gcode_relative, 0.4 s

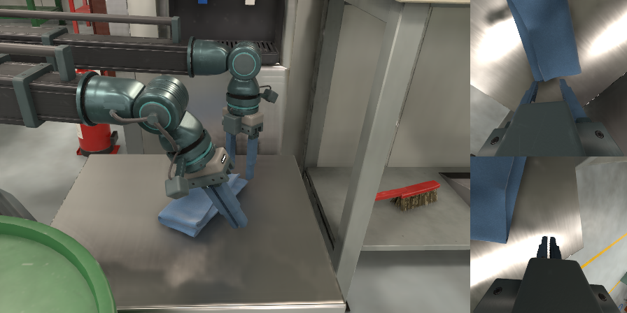R 420 -659 492, 33 -33 -88, 35 -83 44, 4. L 574 -529 465, -5 -4 -100, 0 100 -4, 45. Camera 56 -971 909, 64 57 -52, 68 -74 3

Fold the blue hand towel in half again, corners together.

T1 G91 G1 X-0.5 Y-0.2 Z0.1 A0.0 B0.0 C0.0 S7.0
T2 G91 G1 X-1.3 Y1.1 Z0.0
